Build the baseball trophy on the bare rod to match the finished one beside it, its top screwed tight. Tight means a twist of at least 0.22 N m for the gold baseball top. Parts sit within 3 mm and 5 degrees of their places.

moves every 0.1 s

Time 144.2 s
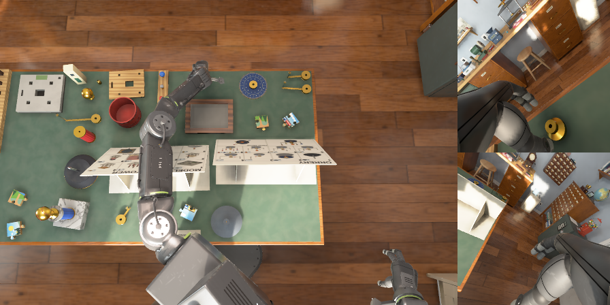C579 R606729215500600500534500594072t513496605i520581606m506582605r492534555l482533550e591713123 L473812397499600500509500400053t513493605i520428606m505428605r492466556l482467550e443733314

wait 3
R499499500
hold
hold
R499500499
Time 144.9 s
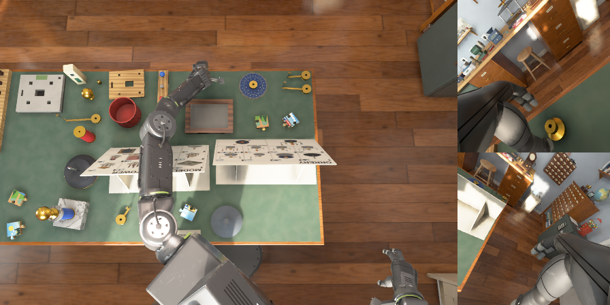C579 R606729215500600500534500594072t513496605i520581606m506582605r492534555l482533550e591712123 L473812397499600500509500400053t513493605i520428606m505428605r492466556l482467550e443733314

L499498498
hold
L499500499
L499506499
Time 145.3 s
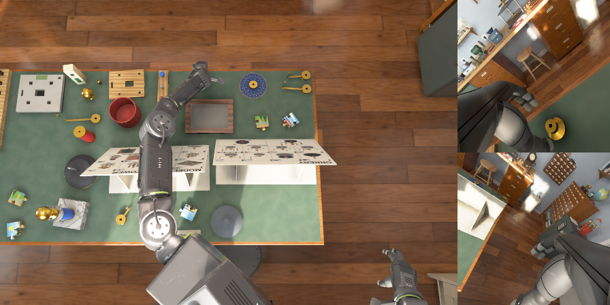C579 R606729215500600500534500594072t513496605i520581606m506582605r492534555l482533550e591713123 L473812396499600500509500400053t513493605i520428606m505428605r492466556l482467550e443732314

L499514499
L498521499
L498526499
L499526499
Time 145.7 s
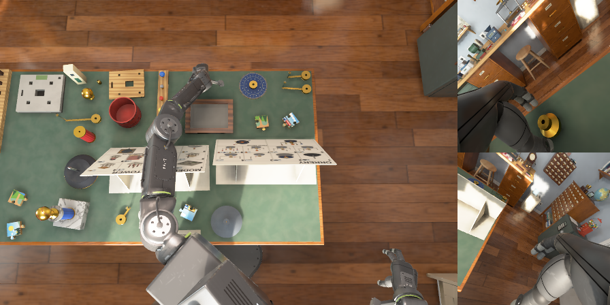C579 R606729215500600500534500594072t513496605i520581606m506582605r492534555l482533550e591713123 L472819396499600500508500400053t513493605i520428606m505428605r492466556l482467550e447737313

L500523499
L500517499501499500500
L499512499
hold
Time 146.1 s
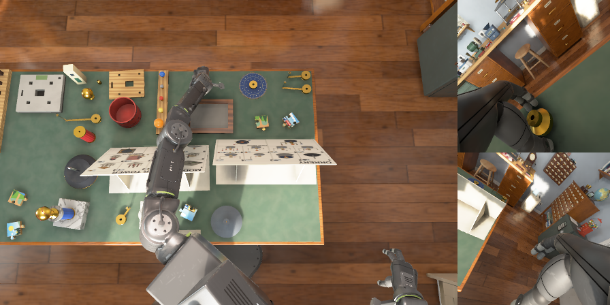C579 R606730215500600500534500594072t513496605i520581606m506582605r492534555l482533550e591713123 L472825397500600500509500400053t513493605i520428606m505428605r492466556l482467550e454745311

hold
L500500499
Lt500497500i500502500m500503500
Lt500495500i500504500m500505500
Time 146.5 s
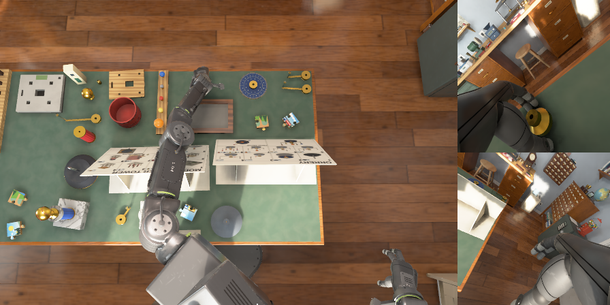C579 R606729215500600500534500594072t513496605i520581606m506582605r492534555l482533550e591713123 L472826397500600501509501400052t513493605i520428606m505428605r492466556l482467550e456746310

Lm500505500
Lt500496500i500504500m500505500
Lt500496500i500505500m500505500
Lt500496500i500505500m500505500
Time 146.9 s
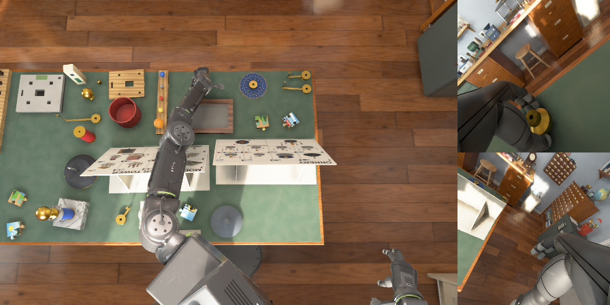C579 R606730215500600500534500594072t513496605i520581606m506582605r492534555l482533550e591713123 L472826397499600501509501400040t513487605i520435606m505435605r492466556l482467550e456746310

Lt500496500i500505500m500505500
L499499498t500496500i500506500m500505500
Lt500496500i500506500m500505500
Lt500501500i500501500m500505500
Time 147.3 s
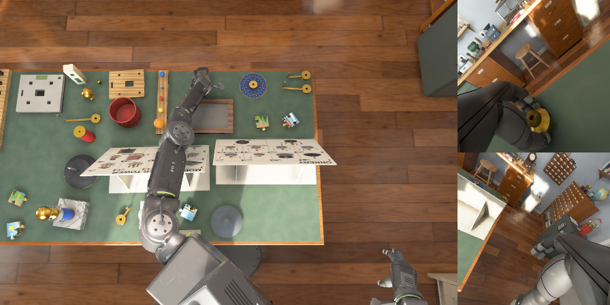C579 R606730215500600500534500594072t513496605i520581606m506582605r492534555l482533550e591713123 L472826397499600501509501400034t513485605i520438606m505439605r492466556l482467550e455746310

L499499498t500494499i500504499m500502499
Lt501486497i499507498m500504498r500500498l500500498
Lt501478495i499510498m500507497
Lr500500497
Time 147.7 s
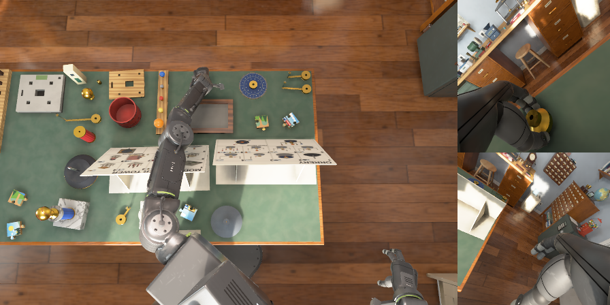C579 R606730215500600500534500594072t513496605i520581606m506582605r492534555l482533550e591713123 L472826397499600501509501400031t512484604i520439605m505440605r492466554l482467548e455746310

Lt502479495i499511498m500509498l501500498
Lm500509497r500500498
Lr500500498l500500498
Lr500500498l500500498
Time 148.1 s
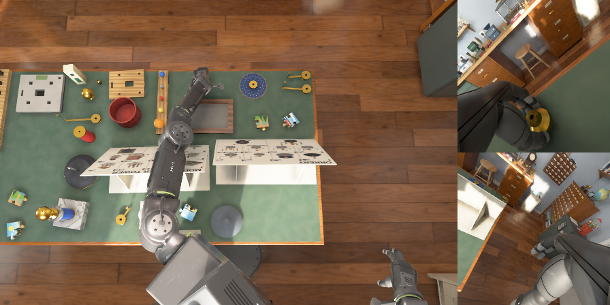C579 R606729215500600500534500594072t513496605i520581606m506582605r492534555l482533550e591713123 L472826397500600501509501400031t512484604i520440606m506440605r492466551l482467546e455746310

hold
L499497499r500500498l500499498
L499494499
L499485499
L500475498i498511497r500499498l500499499e476472510
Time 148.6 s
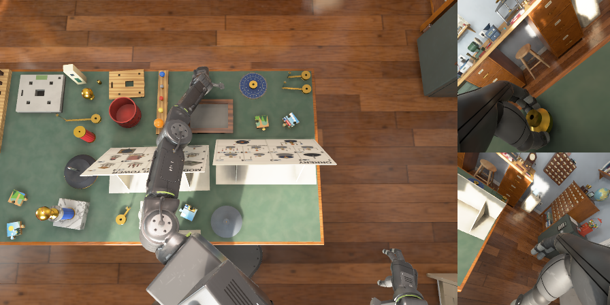C579 R606730215500600500534500594072t513496605i520581606m506582605r492534555l482533550e591713123 L472825397499600501509501400031t512484605i520440606m506440605r492466549l482466544e453744311

L498462497e469461512
L497450498e467455509
L497441498
L496436498
